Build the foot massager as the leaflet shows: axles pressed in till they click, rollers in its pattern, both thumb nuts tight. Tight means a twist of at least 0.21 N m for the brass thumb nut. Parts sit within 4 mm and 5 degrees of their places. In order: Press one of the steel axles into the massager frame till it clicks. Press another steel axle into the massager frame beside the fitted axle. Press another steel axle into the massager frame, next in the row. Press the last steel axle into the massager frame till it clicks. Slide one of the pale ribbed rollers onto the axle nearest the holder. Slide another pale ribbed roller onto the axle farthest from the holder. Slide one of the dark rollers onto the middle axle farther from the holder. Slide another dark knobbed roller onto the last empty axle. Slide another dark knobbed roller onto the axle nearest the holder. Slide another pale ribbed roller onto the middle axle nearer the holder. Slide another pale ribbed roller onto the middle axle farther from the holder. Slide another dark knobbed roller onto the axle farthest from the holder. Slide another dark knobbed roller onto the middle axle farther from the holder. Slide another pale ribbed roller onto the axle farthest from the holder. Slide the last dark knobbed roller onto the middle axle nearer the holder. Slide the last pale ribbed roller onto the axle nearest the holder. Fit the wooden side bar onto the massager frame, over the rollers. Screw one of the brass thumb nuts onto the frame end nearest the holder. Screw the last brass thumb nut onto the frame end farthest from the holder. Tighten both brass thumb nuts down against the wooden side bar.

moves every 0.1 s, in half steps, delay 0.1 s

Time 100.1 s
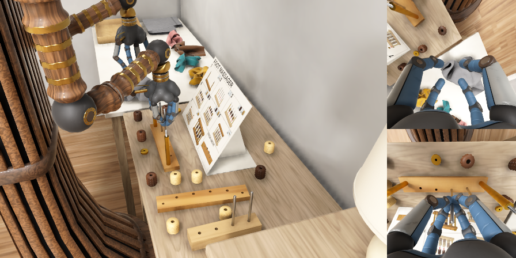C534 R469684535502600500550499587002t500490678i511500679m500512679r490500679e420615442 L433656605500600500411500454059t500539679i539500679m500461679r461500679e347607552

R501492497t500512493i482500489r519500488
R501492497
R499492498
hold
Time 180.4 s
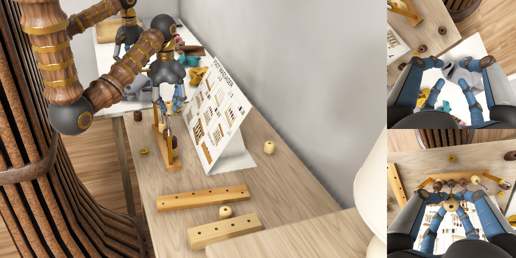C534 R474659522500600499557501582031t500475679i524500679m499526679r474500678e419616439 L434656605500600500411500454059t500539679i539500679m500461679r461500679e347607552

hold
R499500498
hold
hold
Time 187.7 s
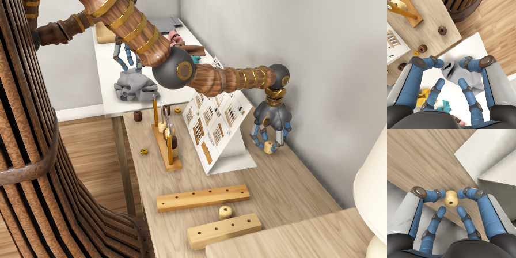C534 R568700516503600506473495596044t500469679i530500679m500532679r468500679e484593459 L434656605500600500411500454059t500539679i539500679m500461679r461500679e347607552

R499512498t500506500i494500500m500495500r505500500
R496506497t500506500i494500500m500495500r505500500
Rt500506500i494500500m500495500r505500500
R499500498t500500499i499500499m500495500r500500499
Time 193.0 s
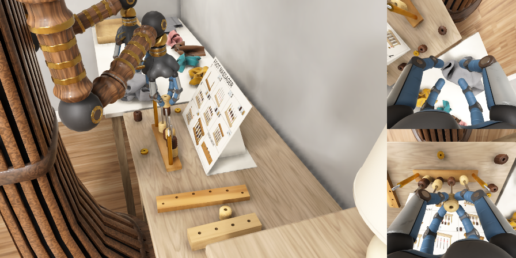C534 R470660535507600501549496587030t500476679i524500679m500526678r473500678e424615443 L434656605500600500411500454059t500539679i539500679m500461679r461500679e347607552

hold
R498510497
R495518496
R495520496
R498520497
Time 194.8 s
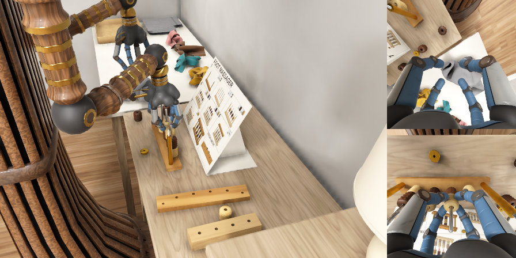C534 R470687535507600502549495587031t500476679i524500679m500526678r473500678e420616440 L434656605500600500411500454059t500539679i539500679m500461679r461500679e347607552

Rt500499500i501500500m500501500r499500500 L526522485500524500500
R499498498t500498500i501500500m500501500r499500500 L533526481500530500500
R499496498t500498499i502500499m500502499r498500499 L537530479502532499500
R498492497t500497499i502500499m500502499r498500499 L537532479502534499500
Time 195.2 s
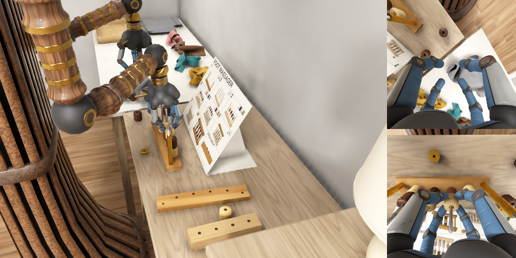C534 R470687535507600502549495587035t500474679i526500680m500528679r471500679e420616440 L439661602499600499405499469059t500539679i539500679m500461679r461500679e349608555

R498478497t500491500i510500500m500508500r491500500 L537534479500536500500
R500458496t500488500i512500500m500511500r489500500 L538534478499534498500
R503434489m500508500r492500500 L538532478501534497500
R508420477r497500500 L538532478501536497500
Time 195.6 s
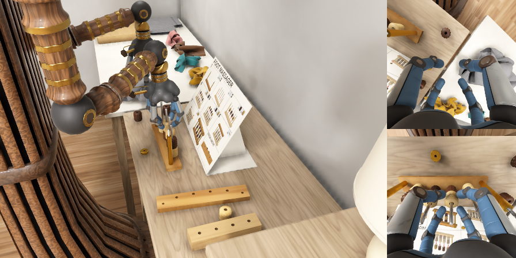C534 R470682535507600502549495587050t500465679i534500679m500535679r464500678e420616440 L448669598499600499400499496059t500539679i539500679m500461679r461500679e353609559

R515420462499500503500 L538534478502536499500
R524430445 L538534478502534499500
R533448428 L540534477499534498500
R541466415497500502500 L538536478500534500500
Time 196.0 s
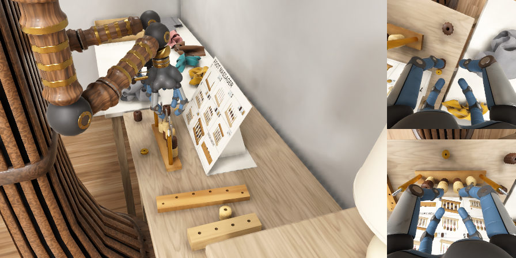C534 R474665528506600502549495587058t500461678i539500679m500539678r460500678e417616438 L457677594500600500403500523059t500539679i539500679m500461679r461500679e358611561

R545480408 L535540480502532499500
R545490405 L530542483501528497500
R545494405498500501500 L519540489499518498500
R545494405 L508534493
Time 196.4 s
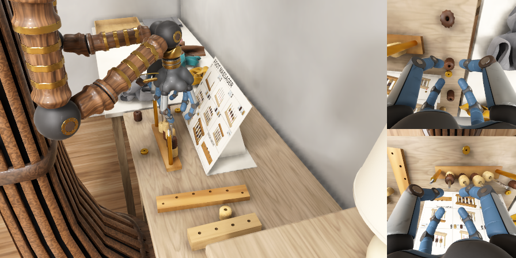C534 R483660509505600502549496587058t500461678i539500679m500539678r460500678e411615433 L465686590500600500411500546059t500539679i539500679m500461679r461500679e365612563

R545494405497502502500 L501522497502502499500
R544494404 L497508499
R545494405498500501500
R544494406499500503500
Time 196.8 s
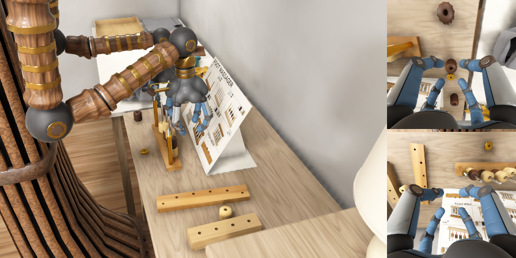C534 R494659488503600501550497587058t500461678i539500679m500539678r460500678e407615431 L466692590500600500413500550059t500539679i539500679m500461679r461500679e366613563

R544494406
R546494407
R546494407498500501500
R545494408497500502500
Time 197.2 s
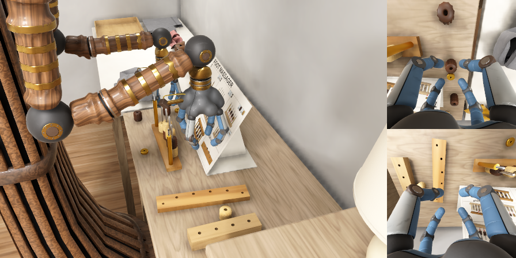C534 R504658467502600502549498587058t500461678i539500679m500539678r460500678e409615431 L466691590500600500413500549059t500539679i539500679m500461679r461500679e366613563

R541494410
R538494417498502501500
R531496437
R520496459
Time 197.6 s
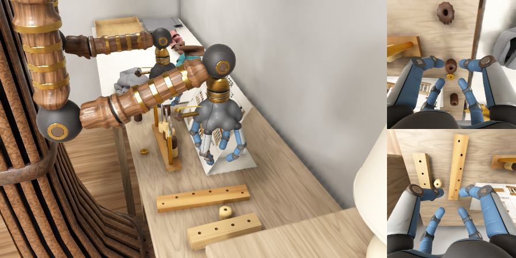C534 R514656448500600501550499587058t500461678i539500679m500539678r460500678e415616432 L466691590500600500413500549059t500539679i539500679m500461679r461500679e366613563

R509496479
hold
hold
hold
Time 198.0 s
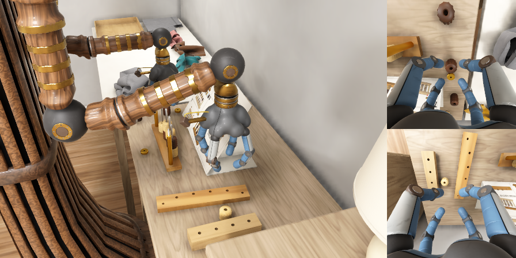C534 R517656442500600501550499587058t500461678i539500679m500539678r460500678e417616432 L466691590500600500413500549059t500539679i539500679m500461679r461500679e366613563

R497500499
hold
hold
R498500501 L500500500
hold
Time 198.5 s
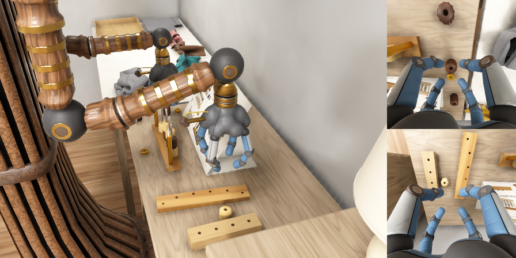C534 R517656442500600500550500587058t500461678i539500679m500539678r460500678e417616432 L466691590500600500413500549059t500539679i539500679m500461679r461500679e366613563

hold
hold
L501508497t500495500i495500500m500505500r505500500
L503520498499498498500
L503530498t500495500i494500500m500506500r506500500
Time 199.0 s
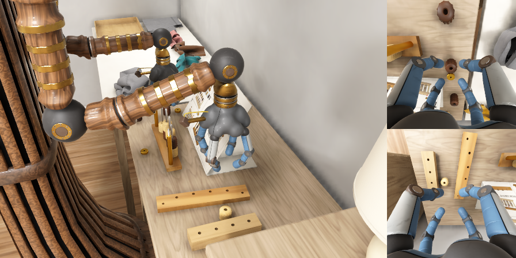C534 R517656442500600500550500587058t500461678i539500679m500539678r460500678e417616432 L467693590500600500413500549054t500537679i537500679m500463679r463500679e367613562

L501534497500500500500t500495500i494500500m500506500r506500500
L499532498t500495500i494500500m500506500r506500500
L499524498t500495500i494500500m500506500r506500500
L497514499t500495500i494500500m500506500r506500500
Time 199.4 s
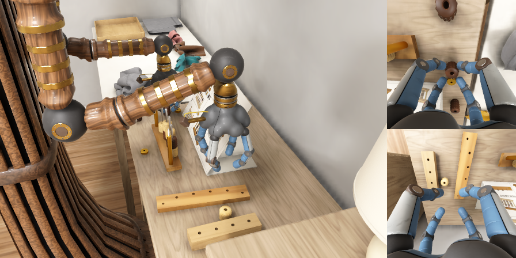C534 R517656442500600500550500587058t500461678i539500679m500539678r460500678e417616432 L467700589500600500413500549043t500531679i531500679m500469679r469500679e368613562

Lt500495500i494500500m500506500r506500500
L497502499t500495500i499500499m500506499r501500499
Lt500498499i495500498m500504498r505500498
Lt500494496i488500494m500511494r512500494
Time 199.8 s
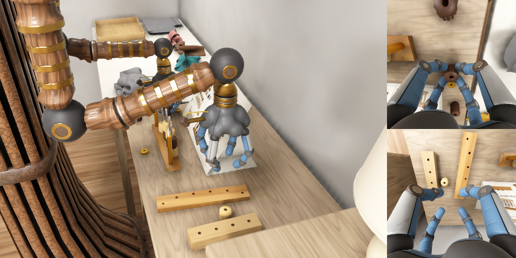C534 R517656442500600500550500587058t500461678i539500679m500539678r460500678e417616432 L467702589500600500413500549033t500526680i527500680m500474680r473500680e368613562

Lt500489494i482500491m500517491r518500491
Lt500488493i481500490m500518490r519500490
L500496500t500488494m500517491
L500480500
L499462498t500489495
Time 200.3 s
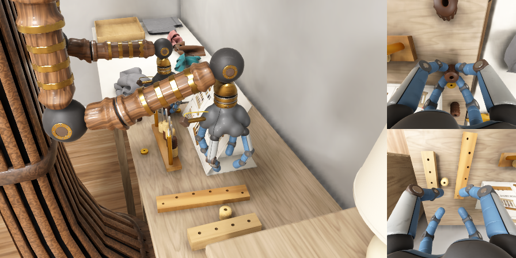C534 R517656442500600500550500587058t500461678i539500679m500539678r460500678e417616432 L467702589500600500413500549031t500525678i525500679m500475678r474500679e368613562

L497438495e489496509
L498420488500498500500
L497412479
L496410468498496501500
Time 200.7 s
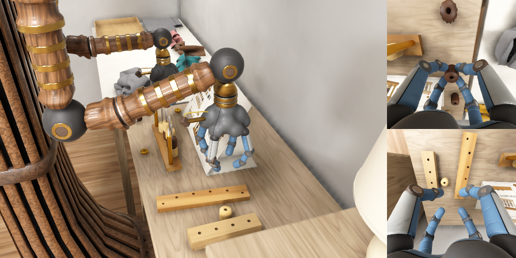C534 R517656442500600500550500587058t500461678i539500679m500539678r460500678e417616432 L467689588501600500412500548031t500526678i525500679m500475678r474500679e366612563

L497414454498494501500
L497424442500492500500
L496436429501492502500
L495446418499490503500
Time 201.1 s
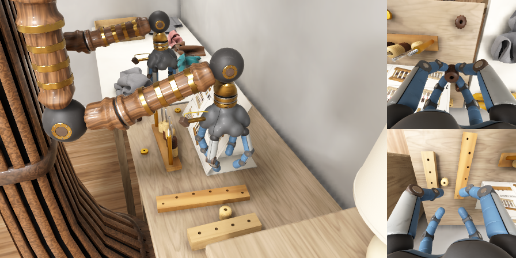C534 R517656442500600500550500587058t500461678i539500679m500539678r460500678e417616432 L467670579501600500410501545031t500526678i525500679m500475678r474500679e363612563

L495452413498490501500
L495458413498490501500
L496468420498490501500t500489494i482499491m501517491r518501491
L496478429498492501500
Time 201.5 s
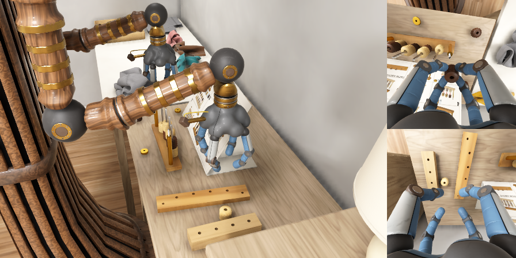C534 R517656442500600500550500587058t500461678i539500679m500539678r460500678e417616432 L466659558501600501407501537031t500526678i525500679m500475678r474500679e364612561

L497492449498496501500
L497506470498496501500
L497512486
L498510497
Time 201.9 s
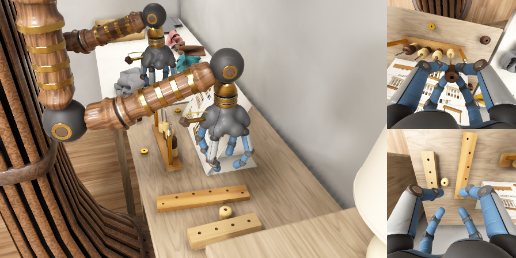C534 R517656442500600500550500587058t500461678i539500679m500539678r460500678e417616432 L465658549500600500406500533031t500526678i525500679m500475678r474500679e365612561

hold
L498502501
hold
hold
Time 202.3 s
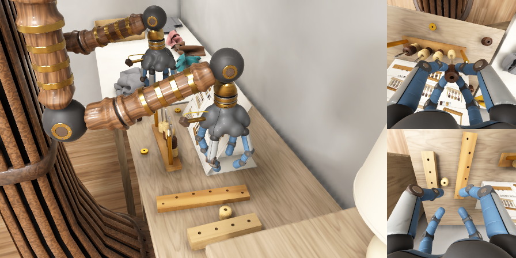C534 R517656442500600500550500587058t500461678i539500679m500539678r460500678e417616432 L465659548500600500406500533031t500526678i525500679m500475678r474500679e365612561

L497500499
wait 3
L499510498
L499522498
L497520499
